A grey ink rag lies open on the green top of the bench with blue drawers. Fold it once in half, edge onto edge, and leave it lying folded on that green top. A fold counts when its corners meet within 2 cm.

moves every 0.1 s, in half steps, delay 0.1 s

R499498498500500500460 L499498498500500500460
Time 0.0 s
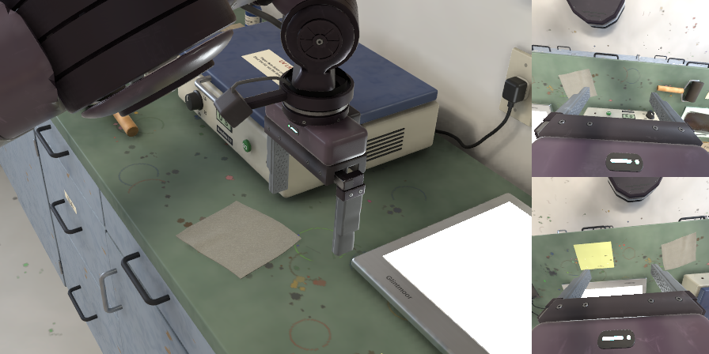C535 R509617397500600500448500585110e478531330 L445619484500600500448500585110e372532483

R494504506502490499460 L502504492499506498460
R491514520506476499460 L508514483500518496460
R489520528509466499500 L512520478501524494500
R489522531509464499460 L512520478501526494500
R487522529509464499460 L514522477499526494460
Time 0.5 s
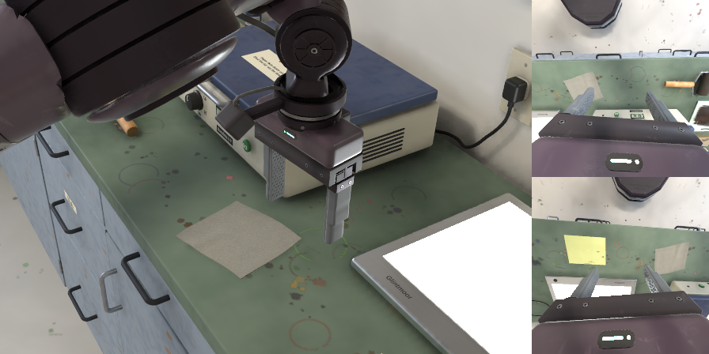C535 R508620402500600505432497574074e478532331 L447622481503600500460501592087e372533484

R486522530509462499463 L515522479499526494460
R486524530507462500500 L512522478500526496464e516520507
R485526528507464500500 L512524478500524496500e516524507
R485526528509464499500e502510518 L513526480499524494500
R485526528509464499500e502510518 L515526479500526493500
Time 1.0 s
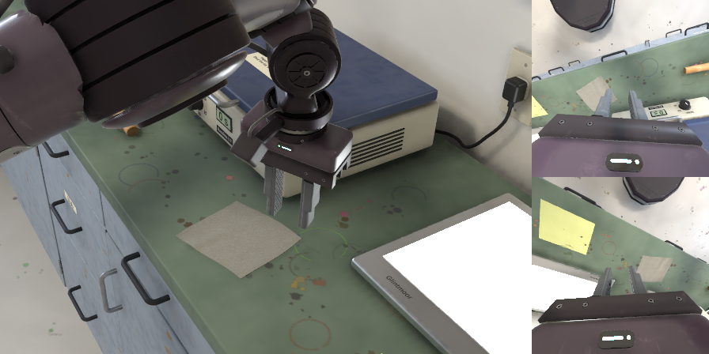C535 R505627411498599511411493545030e480535334 L451629476507600497484504599030e374537485

R485526526509464499500 L514524477501526494500e516526507
R485528526509464499500e509526518 L514526477500526496500e517532508
R484528527509464499500e511532517 L515528479499524494500
R484528527509464499500 L516528481500524493500
R483530525509464499500 L512530478501526494500
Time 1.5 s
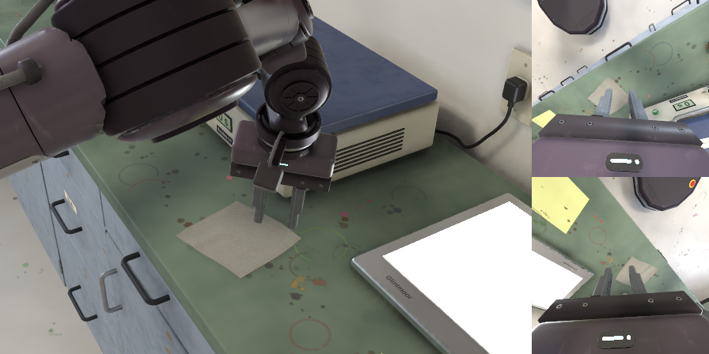C535 R501635419493598518401491511030e481540338 L456637470512599495509504600030e377543487

R481530526509464499500 L512528478500526496500
R483532525509466499500 L513530480499524494500
R483534525509466499500 L515530479499524494500
R483534525509464499500e503532527 L515532479500526496500
R480534524509464499500e502534529 L515532479500526493500
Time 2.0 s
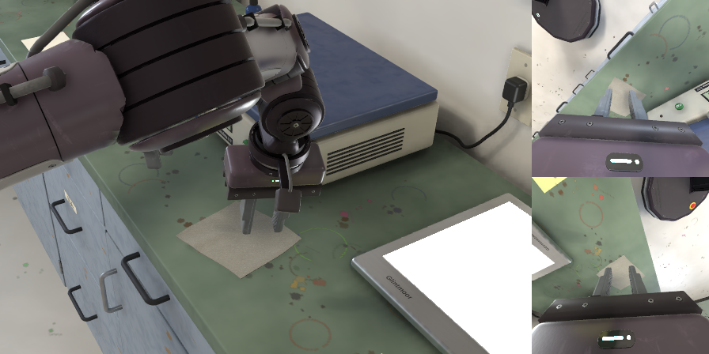C535 R496645427487597522403492476030e482545343 L460646465515598491533504594030e382547487

R480534524509464499500 L515534479500526493500e519526500
R479534523508464497500 L512534478500526496500e523534500
R479536523509464499500e495534534 L513534480500524496500e524528497
R480538522509464499500e496544531 L516534481500524493500e526522493
R479540520509464499500 L515536479500524493500e527520490
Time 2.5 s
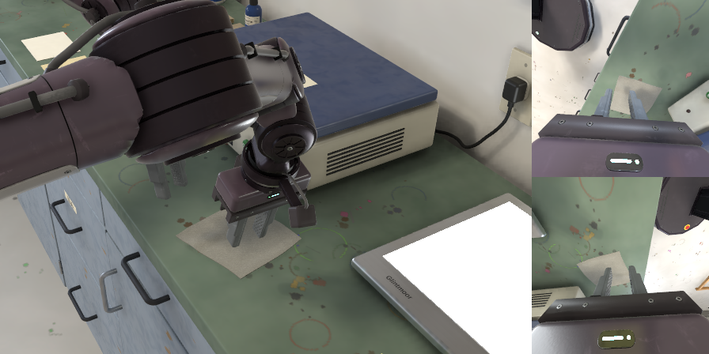C535 R491655434479595524418496443030e482553351 L465656460517598487555502583030e387553486

R478538521509464499500 L515538479499526494500
R483528515506474499500 L511526484500518496500
L502510492
L499500498500502500500
hold
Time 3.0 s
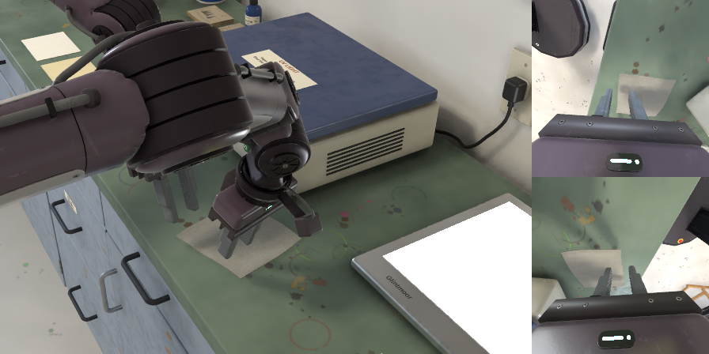C535 R488662439475594523433500426030e480559357 L468663456518597483567500574030e391557484

L498498497
hold
hold
R500498496 L498496497
L497496495
hold
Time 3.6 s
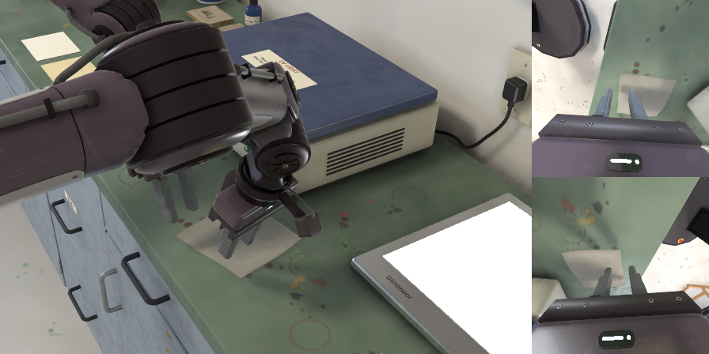C535 R488662438475594523432500427030e480559357 L468662456518597483568500574030e392557484

hold
R498502497 L499502498
R499518498 L499518498
R499536498 L499536498
R499544498e497548511 L500544500e512542500
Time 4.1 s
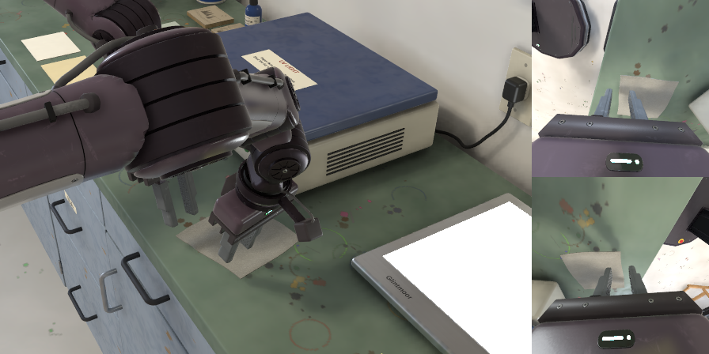C535 R488665438475594523432500426030e480560357 L467665456518597483568500574030e392558484

R499542498e498550508 L500542500e512542500
R498534497 L499532498e511528495
R498522497 L498522497
R498510497
L496506498
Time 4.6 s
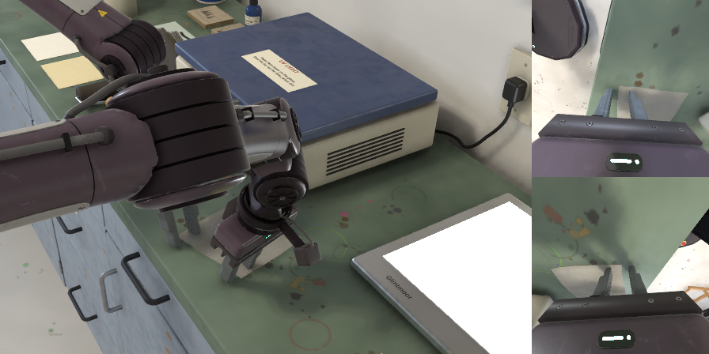C535 R488674438475594524432501426030e480569359 L468674456519597483568500574030e394565484

hold
hold
R498506497498500501495 L497506499500500500495
hold
hold
hold
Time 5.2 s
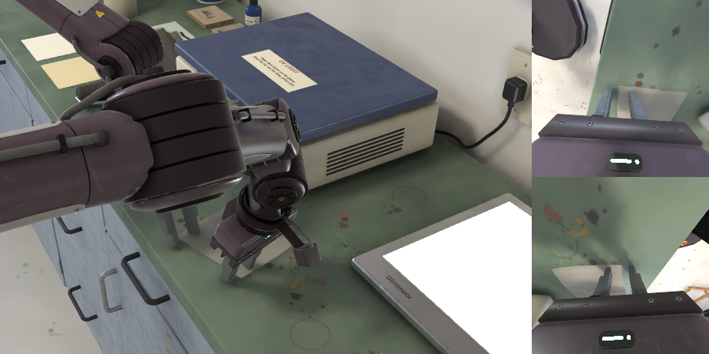C535 R488674438475594524432501427030e480569359 L468674456519597484568499574030e393565484

R497506495498500501495
L496506498499502503495
R496506493498500501495
L495506496499500503495
R496506493498500501495
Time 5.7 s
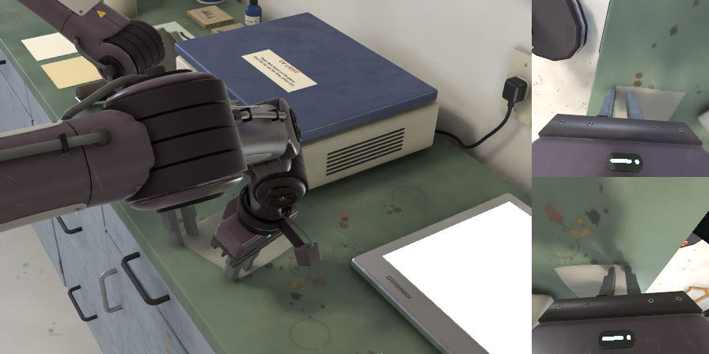C535 R488674439475594524432501427017e480569359 L468674456519597484568499573020e394565484

L495506496498500501495
R496506493498500501497
L493506497499500503497
R497506495498500501497
L495506496498500501497
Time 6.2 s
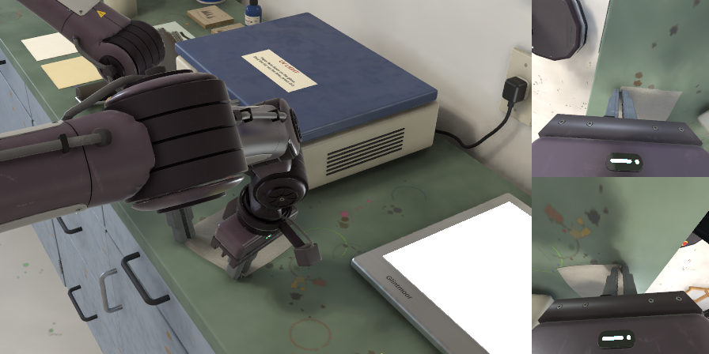C535 R488674438475594524432501427008e480569359 L468674456519597484568499573005e394565484

R496506493498500501497
hold
R497502495 L493502497
R497482495498500501505 L495484496
R498460497 L497462499499500503505
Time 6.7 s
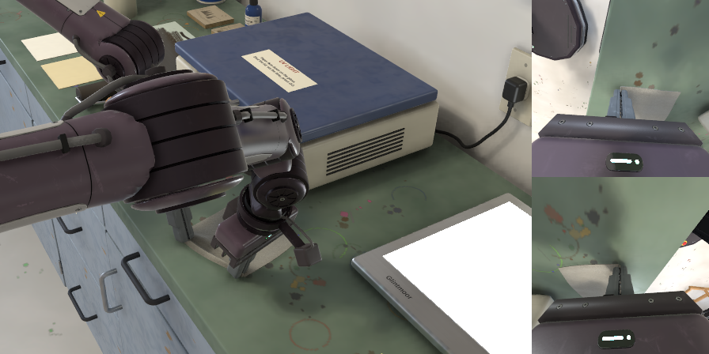C535 R488674438475594524432501427002e480569359 L468674456519597483568499573002e393565484

R500448500 L500448500
R501450502 L501450502
R512460511 L513460513
R524472523 L525470525
R531484530 L531482530
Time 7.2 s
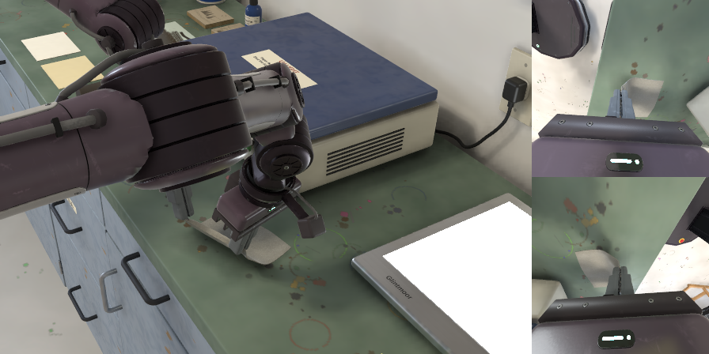C535 R489663440475594523432500427002e480563358 L469663457518597483568500573002e391560485

R530490529 L528492530
R517494515 L515496517
L502496503502498499500
R497498495
hold
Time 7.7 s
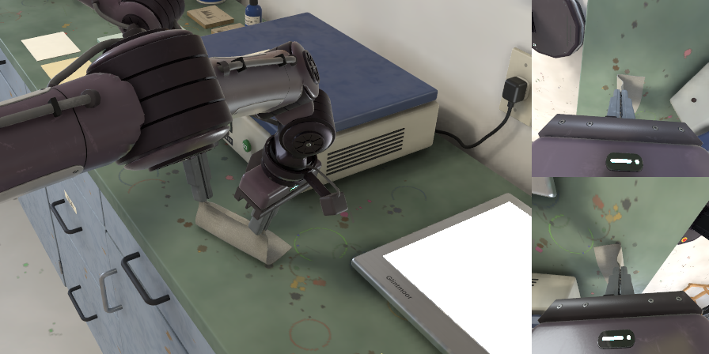C535 R495660446474594523432500427002e476565366 L475661464518597483568500573002e394559483

hold
R511510507500498500500 L512508509e520504487
R525516517 L523516518500498500500
R525518522 L526518519
R522520517 L521520515
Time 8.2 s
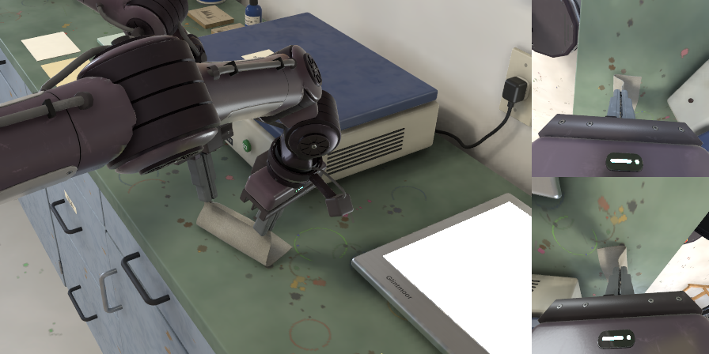C535 R498662448474594523433500426002e472568370 L478662466518597483567500574002e397560482

R514520510 L514520510
R507518503 L509520506
R502518499502500499500 L504518502
R498516497 L500516500
R497508495 L499510498
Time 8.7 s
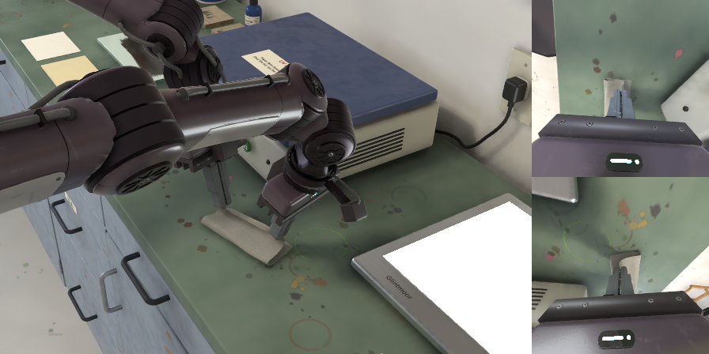C535 R503668452474594523433500426002e464580378 L482668469518597483567500574002e401565479

hold
hold
R496498490
hold
hold
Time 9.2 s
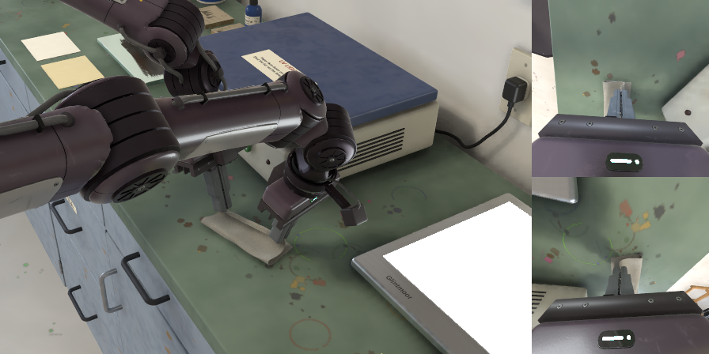C535 R503669452475594523433500426002e464581378 L482669469519597483567500574002e401566479

R495496492
R493496488
R493496488
R494496490
hold
